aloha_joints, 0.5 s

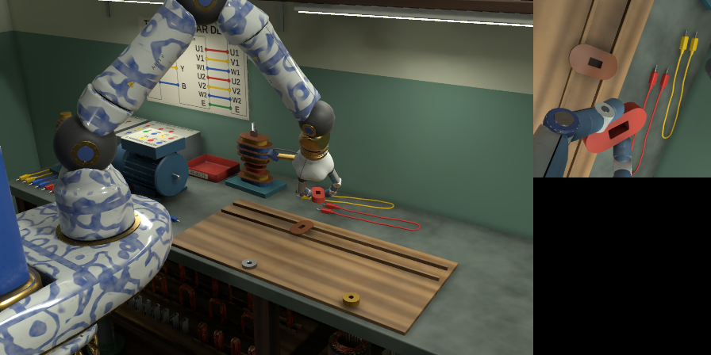R joints 38 37 -2 108 53 40 -78, 509 -204 133, 41 31 -86, 91 -14 38, 69, tips 0 -7 146, 71 41 147, -33 19 148. Torso joints 587. Base. Camera -529 -857 693, 73 55 -39, 59 -81 -3
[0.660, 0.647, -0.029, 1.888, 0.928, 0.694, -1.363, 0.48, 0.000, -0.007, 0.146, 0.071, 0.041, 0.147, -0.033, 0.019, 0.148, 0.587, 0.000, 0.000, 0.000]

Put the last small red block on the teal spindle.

[0.450, 0.671, 0.010, 1.678, 0.719, 0.873, -1.229, 0.38, 0.000, -0.004, 0.144, 0.071, 0.041, 0.147, -0.027, 0.015, 0.147, 0.587, 0.000, 0.000, 0.000]
